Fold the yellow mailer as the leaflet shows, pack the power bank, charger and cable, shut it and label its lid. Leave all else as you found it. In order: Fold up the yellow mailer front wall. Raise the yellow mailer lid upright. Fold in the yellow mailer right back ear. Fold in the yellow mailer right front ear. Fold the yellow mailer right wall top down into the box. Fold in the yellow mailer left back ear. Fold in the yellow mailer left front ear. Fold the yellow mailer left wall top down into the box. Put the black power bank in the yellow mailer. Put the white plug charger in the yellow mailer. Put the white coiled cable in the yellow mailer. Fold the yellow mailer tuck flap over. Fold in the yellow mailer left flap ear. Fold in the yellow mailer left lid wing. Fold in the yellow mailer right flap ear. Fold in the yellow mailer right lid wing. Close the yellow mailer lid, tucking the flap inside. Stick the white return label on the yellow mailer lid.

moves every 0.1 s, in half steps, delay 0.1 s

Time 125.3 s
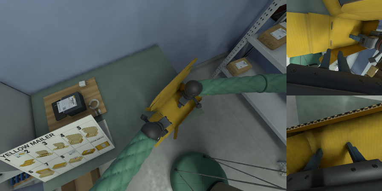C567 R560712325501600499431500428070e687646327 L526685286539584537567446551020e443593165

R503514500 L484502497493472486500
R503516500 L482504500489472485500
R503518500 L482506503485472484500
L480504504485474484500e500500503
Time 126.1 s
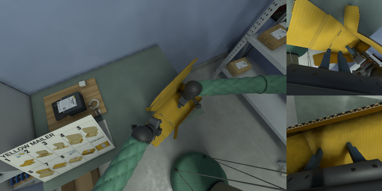C567 R560713325501600499431500428070e686646326 L518687286542582540526447581020e444597158

L479502506485472484500
L478502507485474484500
L479502506485474484500
L479500506485474484500
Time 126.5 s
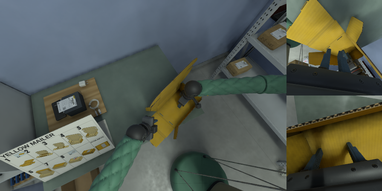C567 R560713325501600499431500428070e686646326 L513688287544581539503455589020e444598157

L479502506485472484500e500502506
L481502507483472486500
L481502507483474486500
L481502507485474484500
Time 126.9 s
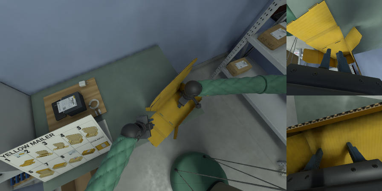C567 R560713325501600499431500428070e686646326 L508689288546580539479467592020e444598156

L479502506485474484500
L479502506486474485500
L479502506486474485500
L479504506485472484500
